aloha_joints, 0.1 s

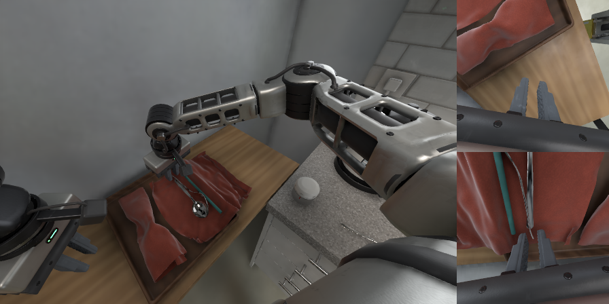R joints 86 15 -101 88 -101 69 44, 474 9 37, 17 11 -98, -54 84 0, 16. L joints 104 55 -106 140 -88 81 -27, 281 172 113, 0 0 -100, -93 36 0, 16. Torso joints 482. Base. Head -22 45. Camera 115 -31 448, 66 -27 -71, -38 -93 0
[1.810, 0.951, -1.845, 2.449, -1.540, 1.416, -0.467, 0.14, 1.509, 0.257, -1.769, 1.539, -1.771, 1.203, 0.768, 0.15, 0.482, 0.000, 0.000, 0.000, -0.384, 0.785]

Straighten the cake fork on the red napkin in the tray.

[1.810, 0.951, -1.845, 2.449, -1.540, 1.416, -0.466, 0.14, 1.492, 0.253, -1.778, 1.527, -1.786, 1.191, 0.779, 0.15, 0.483, 0.000, 0.000, 0.000, -0.383, 0.785]
